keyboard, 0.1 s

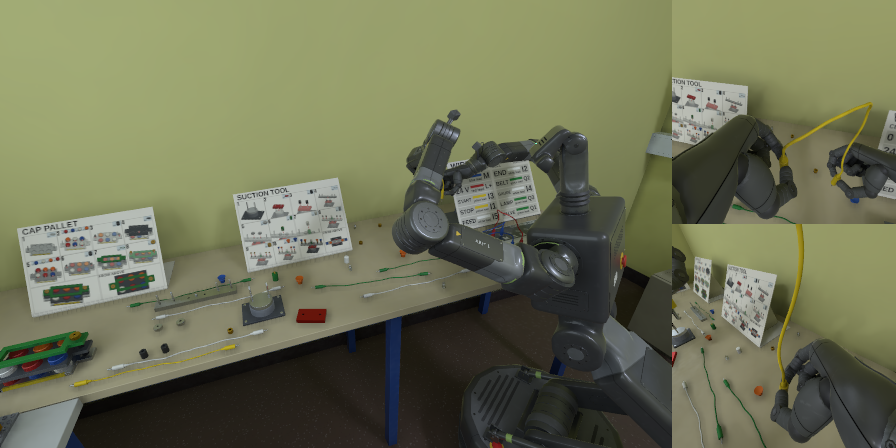R 355 485 1118, -46 74 -48, -72 0 69, 2, tips 18 34 106, 19 56 108, 7 45 62, -10 42 56, -22 41 51. L 278 361 1044, 39 82 43, 73 1 -69, 2, tips 18 -34 107, 18 -56 108, 6 -44 63, -10 -42 56, -22 -42 51. Base. Camera 1496, -3 46 89, 100 6 0

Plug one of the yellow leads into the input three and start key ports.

R> a1 r5 s5 x2 L> d2 f11 s4 i1 l1 x2
